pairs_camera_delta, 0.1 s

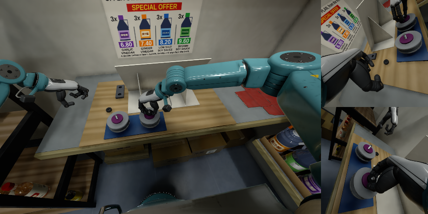R -52 23 541, 1 66 75, -93 -27 25, 24, tips 14 27 124, 24 66 125, 7 65 125. L -370 -23 528, 0 66 75, -65 57 -50, 18, tips 17 -23 107, 17 -70 108, 6 -43 74. Base. Camera 526, 0 -66 -75

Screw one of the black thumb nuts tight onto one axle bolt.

R: position x=+0 y=+1 z=+1 rotation rx=+0.0 ry=+13.2 rz=+15.1 grip=-15 thumb thumb_x=+3 thumb_y=+15 thumb_z=-4 index index_x=-1 index_y=-8 index_z=-2 middle middle_x=+0 middle_y=-8 middle_z=-2 | L: position x=+0 y=+0 z=+0 thumb thumb_x=-1 thumb_y=+1 thumb_z=+0 index index_x=+0 index_y=-1 index_z=+0 middle middle_x=+0 middle_y=+0 middle_z=+0 | base forward=+0 left=+0 turn_left=+0.0
